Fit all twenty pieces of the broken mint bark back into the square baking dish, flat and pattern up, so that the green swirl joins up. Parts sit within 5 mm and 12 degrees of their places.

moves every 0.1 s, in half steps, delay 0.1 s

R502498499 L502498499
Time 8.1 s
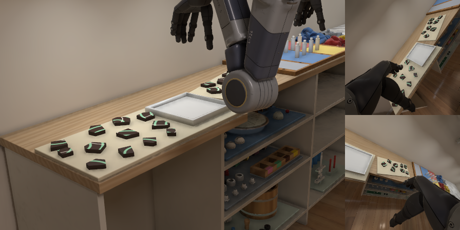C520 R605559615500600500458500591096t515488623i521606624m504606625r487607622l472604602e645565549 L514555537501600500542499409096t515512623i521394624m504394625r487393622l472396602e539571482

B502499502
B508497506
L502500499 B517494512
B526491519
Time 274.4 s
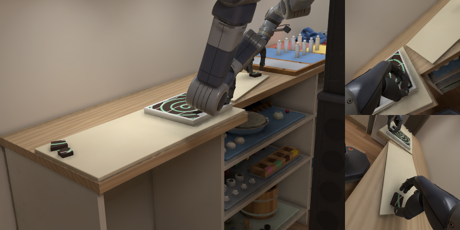C520 R583622726498600500418498443048t515516625i523578626m506578625r490540566l479539559e608550673 L538621622499600502576502435022t515473625i524436626m506436626r490457556l478458551e519590538

Lt500502500i500498500m500498500
Lt500503500i500496500m500496500
Lt500504500i500495500m500495500
Lt500502500i500495500r500502503l500501503
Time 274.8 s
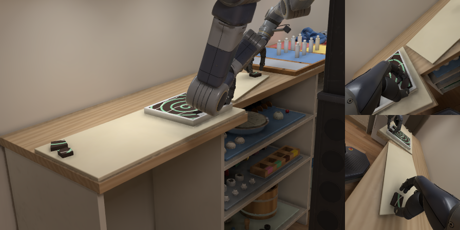C520 R583622726498600500418498443048t515516625i523578626m506578625r490540566l479539559e608550673 L538621622499600502576502435028t514476625i524433626m506432626r490457556l478458551e519590538

Lm500498499r500503504
Li500499500r500502507l501502506
Ll500501503
Lr500501503
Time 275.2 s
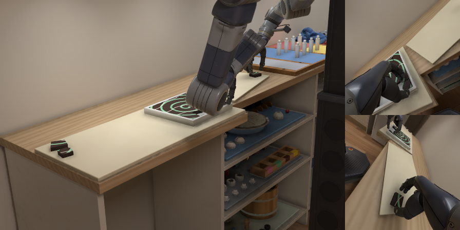C520 R583622726498600500418498443048t515516625i523578626m506578625r490540566l479539559e608550673 L538621622499600502576502435033t514477625i524429626m506430625r490460562l479460555e519590538

Lr500500502l500500502
Lr500500502
Lr500500502
Ll500500502
Lr500500501
Ll501500501
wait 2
L500494497
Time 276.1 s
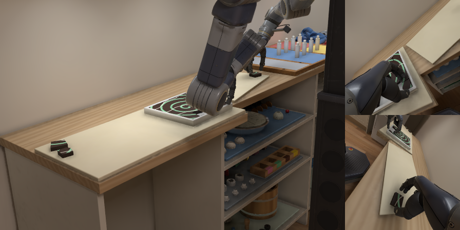C520 R583622726498600500418498443048t515516625i523578626m506578625r490540566l479539559e608550673 L538621622499600502576502435033t514477625i524429626m506430625r490460566l479461559e519590538

L497486497500498500500
L489476491500496500500
L479470481500492500500
L462472467500488500500
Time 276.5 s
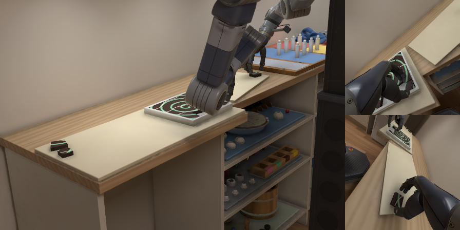C520 R583622726498600500418498443048t515516625i523578626m506578625r490540566l479539559e608550673 L536616620499600502578502438033t514477625i524429626m506430625r490460566l479461559e519590538

L448480457500484500500e512510461
L437486451500480500500e524510451
L435490448500478500500t501500500
L432494445498478501500
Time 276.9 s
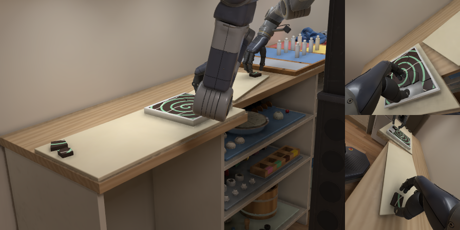C520 R583622726498600500418498443048t515516625i523578626m506578625r490540566l479539559e608550673 L522612611500600502587501450033t514477625i524429626m506430625r490460566l479461559e526593527

L429496445498476501500m500499500
L428496446501476502500
L426496444501476502500t500501500i500499500m500499500
L425496443498476501500
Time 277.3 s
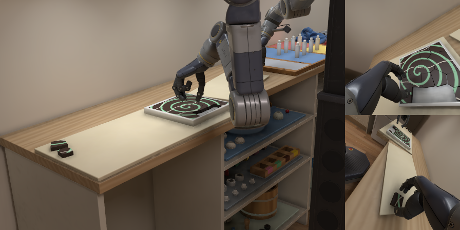C520 R583622726498600500418498443048t515516625i523578626m506578625r490540566l479539559e608550673 L506611599499600502594501467034t515478625i524429626m506429625r490460566l479461559e549593519

L422496443498474501500m500499500
L424498441501474502500
L424500439501474502500t500501500i500499500m500499500
L426500437498476501500m500499500
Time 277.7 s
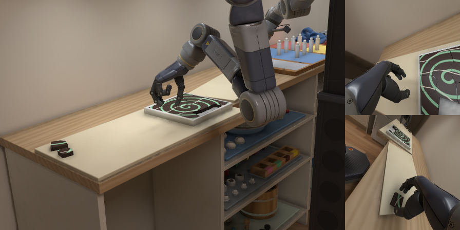C520 R583622726498600500418498443048t515516625i523578626m506578625r490540566l479539559e608550673 L489611587499600502599501486035t515478625i524428626m506428625r490460566l479461559e553593520

L424498439498476501500t500502500m500499500
L423500440500474500500
L420500437500474500500i500499500m500499500
L420500437500474500500
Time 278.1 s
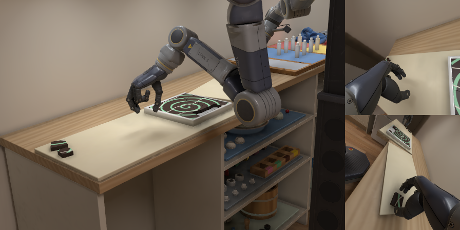C520 R583622726498600500418498443048t515516625i523578626m506578625r490540566l479539559e608550673 L472611574499600501600501505038t515480625i524427626m506427625r490460566l479461559e547594522

L423500440501474502500t500501500i500498500m500499500
L422500443500474503500m500499500
L424500444498476501500t500501500m500499500e434500490
L425502443500476500500e433496486
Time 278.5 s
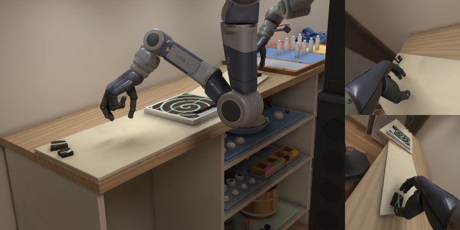C520 R583622726498600500418498443048t515516625i523578626m506578625r490540566l479539559e608550672 L454611562498600500597502524040t515481625i524425626m506425625r490460566l479461559e535594522

L425504443500476500500t500501500m500499500
L428504443500476500500
L431504446500476500500
L433506449501478502500
